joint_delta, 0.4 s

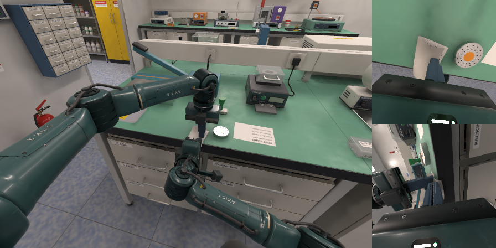R joints 42 -2 -76 91 -33 -87 -16, 518 86 866, 97 -4 -26, -26 -4 -96, 2. L joints 83 16 -84 65 -97 91 48, 566 83 865, 0 -1 -100, 0 -100 1, 0. Torso joints 326. Head 15 38. Camera 111 22 1267, 76 20 -62, 26 -97 0

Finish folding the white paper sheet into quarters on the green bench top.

R509503492506503493508512 L493500497498497492499500
